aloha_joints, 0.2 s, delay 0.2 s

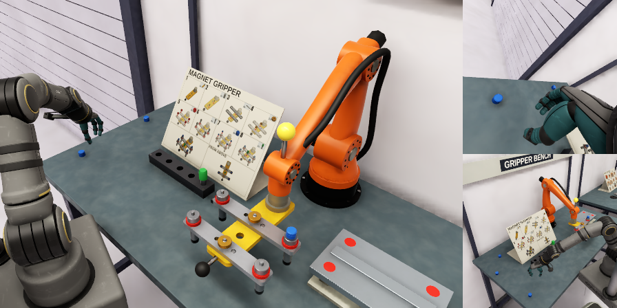R joints -81 24 -15 101 -14 22 32, 263 474 107, -1 0 -100, 64 77 -1, 38, tips 13 14 104, 18 65 105, 3 64 105. Torso joints 554. Base. Camera 128 -611 782, 42 68 -60, 86 -52 1
[-1.416, 0.418, -0.253, 1.757, -0.251, 0.383, 0.552, 0.47, 0.013, 0.014, 0.104, 0.018, 0.065, 0.105, 0.003, 0.064, 0.105, 0.554, 0.000, 0.000, 0.000]

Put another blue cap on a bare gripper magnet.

[-1.497, 0.680, -0.243, 1.528, -0.212, 0.349, 0.582, 0.47, 0.012, 0.014, 0.104, 0.018, 0.065, 0.105, 0.003, 0.064, 0.105, 0.554, 0.000, 0.000, 0.000]
